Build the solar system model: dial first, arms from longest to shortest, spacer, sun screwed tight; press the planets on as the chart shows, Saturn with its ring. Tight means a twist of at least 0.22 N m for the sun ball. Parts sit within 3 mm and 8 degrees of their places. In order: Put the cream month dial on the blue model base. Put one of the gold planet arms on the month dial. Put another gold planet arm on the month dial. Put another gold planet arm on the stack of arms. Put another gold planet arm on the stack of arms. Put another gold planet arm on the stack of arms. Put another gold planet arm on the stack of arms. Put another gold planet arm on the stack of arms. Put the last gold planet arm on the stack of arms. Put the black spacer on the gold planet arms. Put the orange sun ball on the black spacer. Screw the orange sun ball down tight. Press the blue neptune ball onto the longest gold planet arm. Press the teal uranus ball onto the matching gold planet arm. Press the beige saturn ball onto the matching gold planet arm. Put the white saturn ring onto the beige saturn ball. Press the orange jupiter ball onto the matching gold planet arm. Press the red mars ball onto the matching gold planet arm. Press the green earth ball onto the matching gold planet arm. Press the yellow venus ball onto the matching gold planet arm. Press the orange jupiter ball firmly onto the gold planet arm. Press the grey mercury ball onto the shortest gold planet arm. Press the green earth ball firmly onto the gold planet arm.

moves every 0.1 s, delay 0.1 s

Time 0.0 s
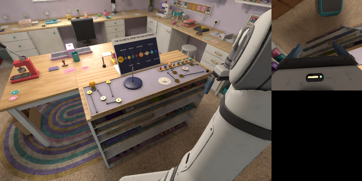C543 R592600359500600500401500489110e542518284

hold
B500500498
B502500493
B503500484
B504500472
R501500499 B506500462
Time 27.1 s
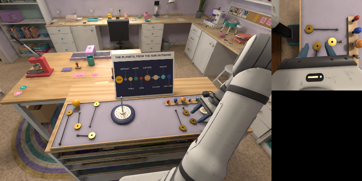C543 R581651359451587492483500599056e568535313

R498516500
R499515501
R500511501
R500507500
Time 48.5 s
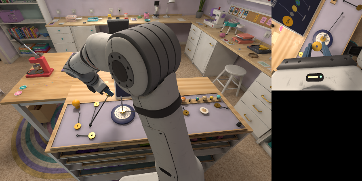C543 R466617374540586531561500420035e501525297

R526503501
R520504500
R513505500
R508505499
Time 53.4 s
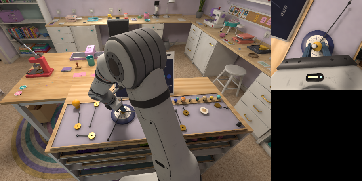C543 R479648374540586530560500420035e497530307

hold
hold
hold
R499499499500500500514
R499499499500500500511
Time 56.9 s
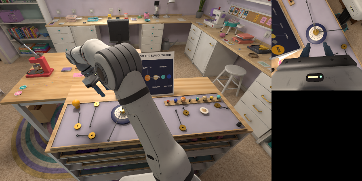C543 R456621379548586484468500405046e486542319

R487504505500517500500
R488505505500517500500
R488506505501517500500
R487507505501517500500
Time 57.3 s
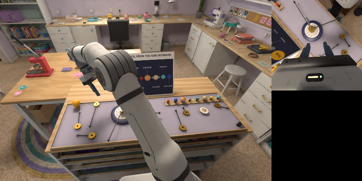C543 R451623381542586472444500417046e483550326

R487507505500517501500
R487507505500517501500
R489508505500517500500
R489509506500517500500
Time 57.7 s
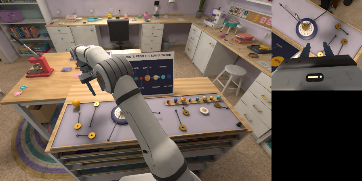C543 R445626383533587463425500434046e481557332

R489510507500517500500
R488510507500517500500
R488512507500517501500
R488515508500517501500
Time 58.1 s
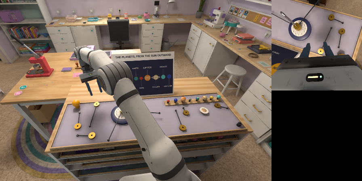C543 R440630386523587455410501456046e480564337

R489518508500518500500
R488522507500517500500
R489526507500516501500
R492528506500514501500
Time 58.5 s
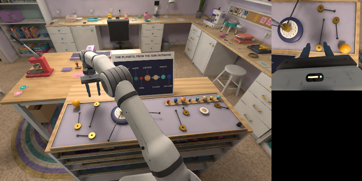C543 R435639390510587451402500480046e480571342

R496526504500509500500
R498521500500504500500
R500515499
R500510499
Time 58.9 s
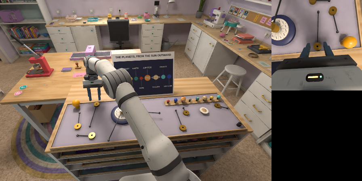C543 R433650391504586450400500492046e480576345

R500506499
hold
hold
hold
R500504501
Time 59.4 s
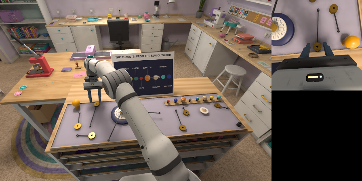C543 R433652391504586450400500492046e480577345

R500508501
R500512501
R500514500
R501512500
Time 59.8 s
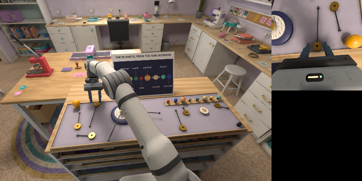C543 R433655391504586450400500492046e480579346

R501509501
R500507501
R499505500
hold
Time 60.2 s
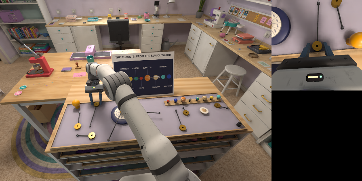C543 R433660392504586450400500492046e479581346

hold
R500499499500500500460
R500499500500500500460
R500500500500500500460
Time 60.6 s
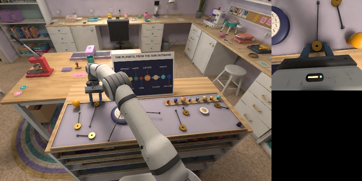C543 R433660391504586450400500492046e479581346

R501500500500500500460
R501500500500500500490
R500500500500500500490
R500500499500500500490
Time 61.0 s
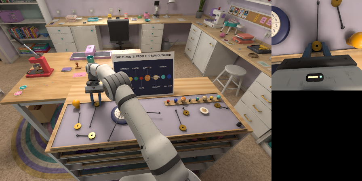C543 R433660391504586450400500492035e479581346

hold
hold
R500500500
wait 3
R500494500
R499488500
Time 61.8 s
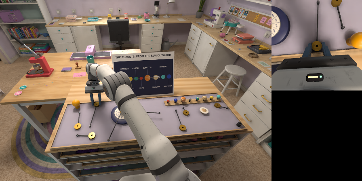C543 R433660391504586450400500492035e479581346

R500481500
R501477500
R504472499500498500500
R508469498500495500500
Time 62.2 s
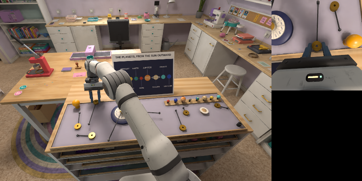C543 R433653391504587450400500492035e480578345

R515468495500490500500
R521469492500486500500
R525471490500484500500
R525473489500483499500
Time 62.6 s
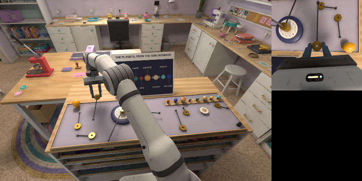C543 R439640389511587451402500478035e483568342

R525474489500483499500
R525474489500483500500
R526474489499482500500
R527474489499482499500
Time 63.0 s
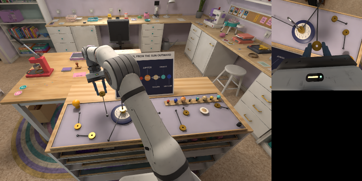C543 R450628385523587456411500454035e487556335

R529476488500484499500
R532477486500486500500
R533482486500490500500
R531489486500494500500
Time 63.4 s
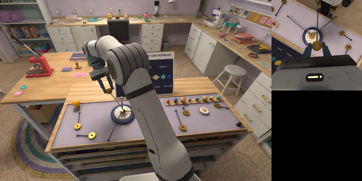C543 R463618379533587462425500434035e493543326

R528495487
R524499489500499499500
R517505492
R510510495
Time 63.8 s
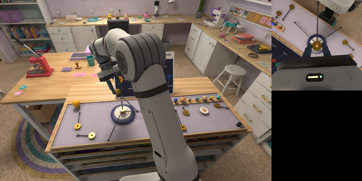C543 R476615374535587465429500430035e500535319

R505510498
R502508499
R501505499
R500503500
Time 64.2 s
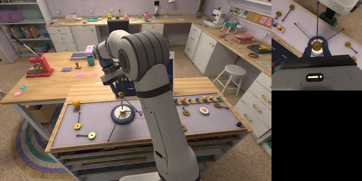C543 R479619372536586465429500430035e501534318

hold
R500500500
hold
hold
R500500501
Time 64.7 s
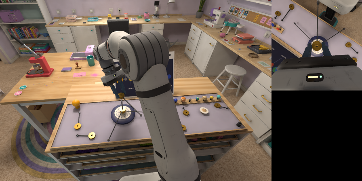C543 R479620372536587465429500430035e501535318

R500501501
hold
R500500500
hold
hold
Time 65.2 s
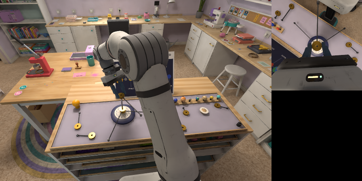C543 R479621373536587465429500430035e501535319

R499501500
R499502500
R500504500
R501506499
R501507500
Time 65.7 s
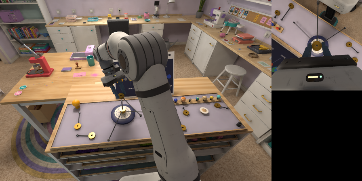C543 R478622373536586465429500430035e501535319

R500507500
R500507500
R500506499
R500505499
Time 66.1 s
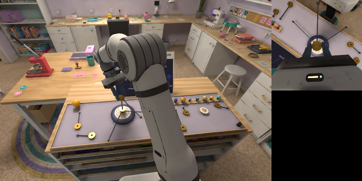C543 R479625373536586465429500430035e500536320

R500503500
hold
hold
hold
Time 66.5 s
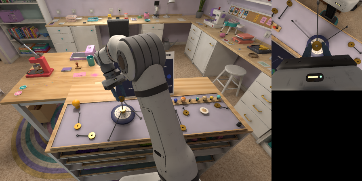C543 R479627373536586465429500430035e500536320

R500504500
R500509500
R500515500
R500518500
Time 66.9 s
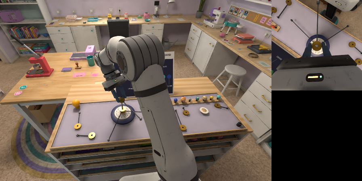C543 R479629373536586465429500430035e500537321

R500521499
R501523499
R501523499
R501521499
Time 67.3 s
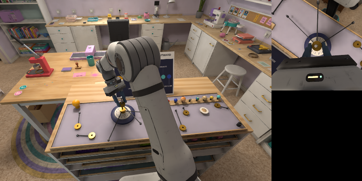C543 R479639372535587465429500430035e498540324

R501516499
R500511499
R500507499
R500504500
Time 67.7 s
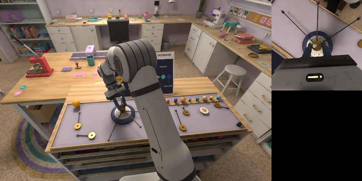C543 R479646372535587465429500430035e496542326

hold
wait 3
R500500499500500500515
R500500499500500500511
hold
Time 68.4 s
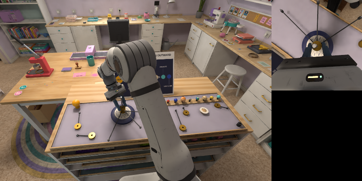C543 R479647372535587465429500430035e496543327

hold
hold
hold
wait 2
R499492501
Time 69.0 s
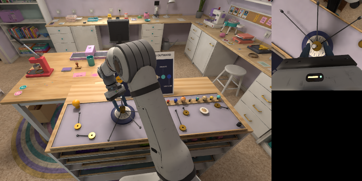C543 R479647372536586465429500430046e496543327

R497483501
R497473501
R497466501500500500504
R497461503
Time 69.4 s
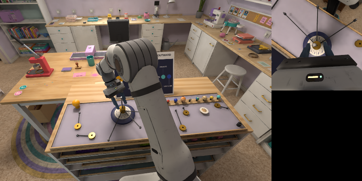C543 R478640373536587465429500430046e497541325

R499460503
R504463501500503500500
R512469497500506500500
R527486492500510500500
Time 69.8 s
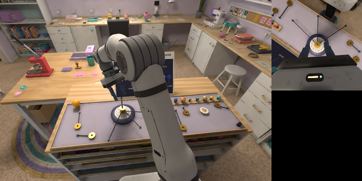C543 R478623374535587464428500431050e500536320

R540504488499514500500
R545512487499515500500
R544513487500515500503
R543511488500515500500
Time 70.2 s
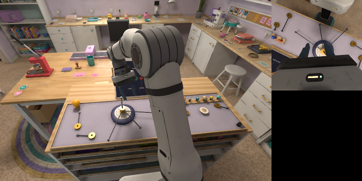C543 R493622369527587458416500446050e510531316

R544509489500515500497
R545511488500515499500
R545513485500515499500
R543512485500515500500
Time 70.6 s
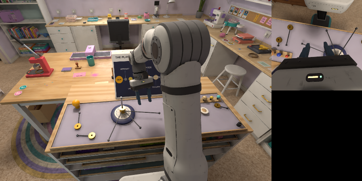C543 R512627364517587453406500466048e520528314

R543511485500515500500
R544511486500515499500
R544512486500515499500
R543513486500514500500
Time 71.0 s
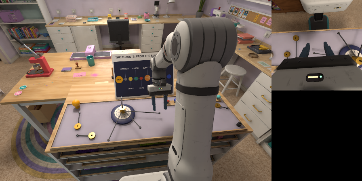C543 R531632357505587450401500489048e530526312

R542513485500514500500
R543513485500515499500
R542514487500514499500
R536517489500512500500
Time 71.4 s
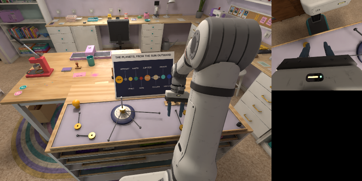C543 R550638351494587450401500512048e540526311

R527521493500509499500
R515522496500505499500
R505519499
R501515499
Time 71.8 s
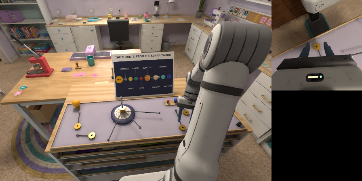C543 R562647347487587452404500526048e548529315

R500511499
R500506499
hold
hold
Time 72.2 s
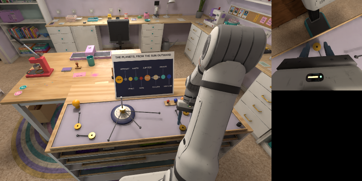C543 R562652347487587452403500526048e549531318

R500503500
R501507501
R501511501
R500513500
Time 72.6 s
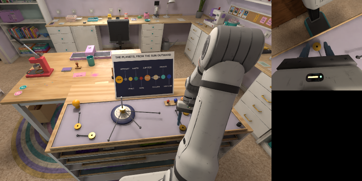C543 R563654347487587452403500526048e549532319

R500512500
R501510500
R501507500
R500505500
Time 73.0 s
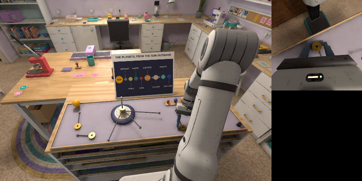C543 R563659347487587452403500526048e551534322

R500502500
hold
R500500500500500500460
R500500500500500500460
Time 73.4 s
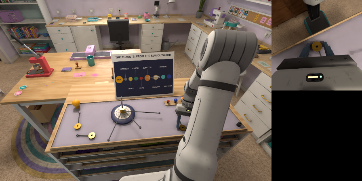C543 R563660347487587452403500526048e551535323

R500500500500500500460
R500499500500500500464
hold
hold
hold
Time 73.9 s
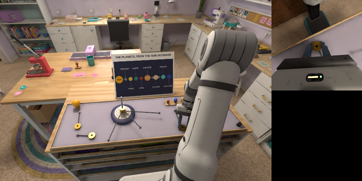C543 R563660347487587452403500526033e551535323

hold
R501495499
R501488499
R501481499
R500476500
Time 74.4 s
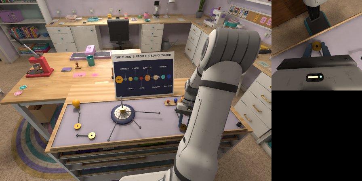C543 R563657347487587452403500526033e551533321

R498472502500501500500
R494470503500503500500
R483471505500507500500
R472474508500511500500
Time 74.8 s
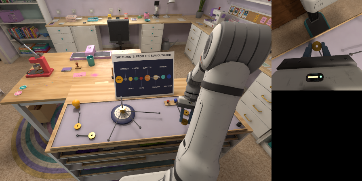C543 R561644348486587453404500529033e548529314

R464478510500515500500
R460481511500517501500
R459482511500518501500
R458482511500518501500
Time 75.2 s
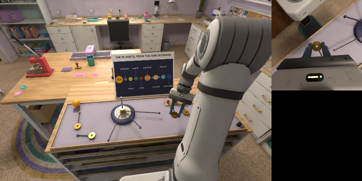C543 R545635352476587457413500550033e542525309

R458483512500518501500
R459484512500518501500
R461486513500518501500
R461486513500518501500
